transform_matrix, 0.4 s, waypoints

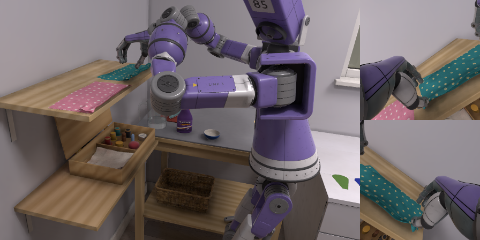R 510 -146 435, 30 1 -95, 95 4 30, 34, tips 15 22 125, 21 71 125, 4 71 126, -12 72 122. L 509 57 437, 30 -1 -95, -95 5 -30, 34, tips 15 -22 124, 21 -72 125, 4 -71 125, -12 -72 122. Base. Camera 98 1045 676, 20 -90 -40, -97 -24 6
right matrix: -0.042 0.952 0.304 0.510 0.999 0.041 0.010 -0.146 -0.003 0.304 -0.953 0.435; gripper: 0.034; thumb: 0.015 0.022 0.125; index: 0.021 0.071 0.125; middle: 0.004 0.071 0.126; ring: -0.012 0.072 0.122
left matrix: -0.048 -0.952 0.301 0.509 -0.999 0.046 -0.015 0.057 0.000 -0.302 -0.953 0.437; gripper: 0.034; thumb: 0.015 -0.022 0.124; index: 0.021 -0.072 0.125; middle: 0.004 -0.071 0.125; ring: -0.012 -0.072 0.122
base: 0.000 0.000 0.000

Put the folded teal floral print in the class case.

right matrix: -0.336 0.932 0.134 0.547 0.942 0.332 0.049 -0.137 0.002 0.143 -0.990 0.467; gripper: 0.033; thumb: 0.015 0.022 0.124
left matrix: -0.346 -0.930 0.127 0.527 -0.938 0.342 -0.052 0.039 0.005 -0.137 -0.991 0.468; gripper: 0.035; middle: 0.004 -0.072 0.125; ring: -0.012 -0.072 0.121
